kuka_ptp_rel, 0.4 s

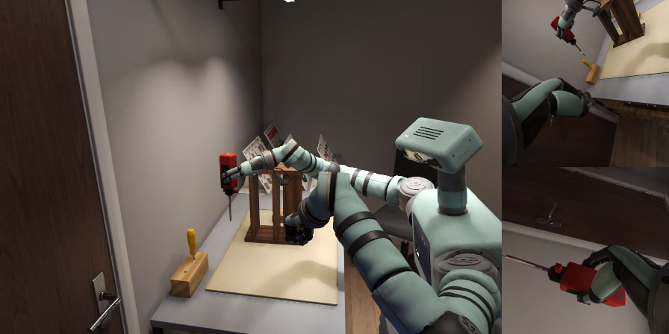R joints 89 50 -42 97 61 -72 9, 655 -101 445, 84 -24 -49, 41 87 27, 35, tips -2 14 102, 19 59 106, 5 63 106. L joints 87 90 -38 120 135 -90 47, 419 209 397, 3 -3 -100, -77 64 -5, 0, tips 29 -54 86, 17 -35 53, 5 -33 53. Torso joints 231. Base. Camera 358 921 821, 21 -93 -31, -98 -21 -4

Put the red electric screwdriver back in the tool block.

R: PTP_REL {A1 2.26, A2 1.41, A3 1.80, A4 3.13, A5 1.43, A6 -3.57, A7 1.81}
R: GRIP(20.6)
L: PTP_REL {A1 2.85, A2 2.46, A3 1.74, A4 1.62, A5 2.26, A6 -0.88, A7 1.36}
SET_torso({t1 -37.0})
